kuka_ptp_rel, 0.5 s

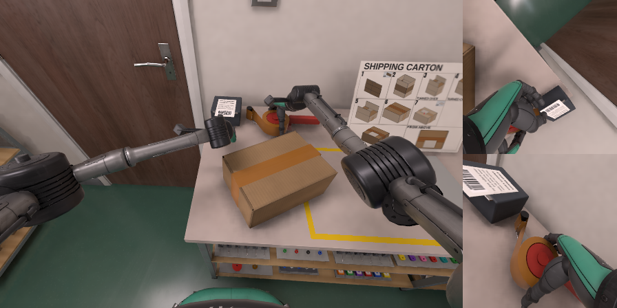R joints 64 8 -32 30 34 -47 -2, 720 -184 854, 1 1 -100, 99 16 2, 96, tips 16 -20 120, 23 116 118, 4 108 125, -13 103 122, -28 102 103. L joints 64 23 -81 87 -164 63 72, 637 36 931, 100 -6 -6, 6 -1 100, 15, tips 16 -35 122, 21 -63 124, 4 -66 124, -12 -70 122, -28 -71 109. Torso joints 304. Base. Head 0 45. Camera 109 0 1357, 66 0 -75, 0 -100 0

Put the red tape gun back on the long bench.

R: PTP_REL {A1 -0.01, A2 -0.12, A3 0.02, A4 -0.39, A5 0.06, A6 0.29, A7 -0.17}
R: SET_thumb({thumb_x -0.6, thumb_y -16.0, thumb_z -12.2})
R: SET_index({index_x -1.9, index_y 14.2, index_z -11.1})
R: SET_middle({middle_x 0.0, middle_y 18.6, middle_z -13.1})
R: SET_ring({ring_x -0.1, ring_y 21.8, ring_z -12.7})
R: SET_little({little_x -2.6, little_y 19.4, little_z -15.7})
L: PTP_REL {A1 0.48, A2 -0.58, A3 -1.62, A4 -2.52, A5 0.12, A6 -2.86, A7 0.97}
L: GRIP(29.2)
L: SET_thumb({thumb_x -0.5, thumb_y 12.1, thumb_z 2.7})
L: SET_index({index_x 0.0, index_y -5.6, index_z 1.6})
L: SET_middle({middle_x 0.0, middle_y -3.2, middle_z 1.0})
SET_torso({t1 1.5})
